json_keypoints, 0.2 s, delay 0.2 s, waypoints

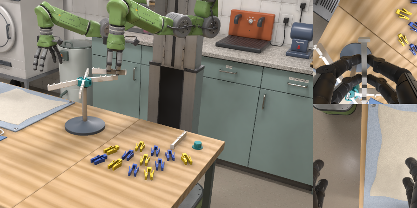R 345 -474 166, 0 1 -100, 100 7 0, 126, tips 18 -74 147, 18 74 147, -18 74 147, -18 -74 147. L 496 1 264, 5 -7 -100, 81 58 0, 3, tips 18 8 147, 18 -11 147, -18 -10 146, -18 9 146. Base. Camera 1740 828 741, -83 -42 -38, -47 88 5
{"right": {"points": [345.6, -474.4, 286.3, 272.5, -478.8, 166.4, 418.2, -468.5, 166.2], "thumb": [18.4, -73.8, 146.7], "index": [18.4, 73.7, 146.7], "middle": [-18.4, 73.7, 146.7], "ring": [-18.4, -73.7, 146.7]}, "left": {"points": [490.3, 9.2, 383.5, 505.4, 7.4, 264.0, 487.0, -5.8, 264.0], "thumb": [18.4, 7.9, 147.4], "index": [18.4, -10.8, 147.2], "middle": [-18.4, -10.1, 146.3], "ring": [-18.4, 8.9, 146.2]}, "base": [0.0, 0.0, 0.000]}

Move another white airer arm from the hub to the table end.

{"right": {"points": [346.3, -473.0, 286.7, 273.1, -478.1, 166.9, 418.9, -467.7, 166.5], "index": [18.4, 73.6, 146.7], "middle": [-18.4, 73.6, 146.7]}, "left": {"points": [454.7, 121.7, 304.7, 467.9, 126.1, 185.1, 458.3, 108.6, 185.1], "thumb": [18.4, -3.6, 142.3], "index": [18.4, 5.8, 140.1], "middle": [-18.4, 4.4, 140.1], "ring": [-18.4, -3.7, 140.9]}, "base": [0.5, 0.6, 0.000]}
